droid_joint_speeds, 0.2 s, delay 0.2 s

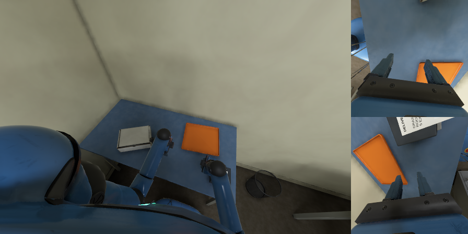R joints -24 -13 117 -1 -79 -63, 416 -70 151, 39 16 -91, -92 9 -38, 40. L joints -5 -2 108 0 -98 -87, 449 188 141, 14 0 -99, 99 -2 14, 82. Torso joints 812. Base. Camera 103 23 933, 61 19 -77, 30 -95 0

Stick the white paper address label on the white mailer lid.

[-0.24, -0.85, 0.07, -0.79, 1.21, 0.59, 0.57, 0.01, 0.01, -0.02, 0.00, 0.00, -0.01, 0.13, 0.000, 0.000, 0.000, 0.00]
